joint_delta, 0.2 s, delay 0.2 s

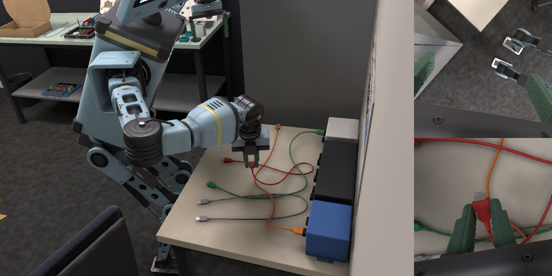R joints 116 72 -94 113 92 -81 -51, 450 -357 69, 0 11 -99, 100 3 0, 19. L joints -12 135 82 132 -49 69 -170, 309 95 323, 9 -31 -95, -97 -26 0, 110. Torso joints 384. Base. Camera 483 -1288 819, -14 81 -56, 99 9 -11

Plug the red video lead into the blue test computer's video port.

R485529521436481507735481
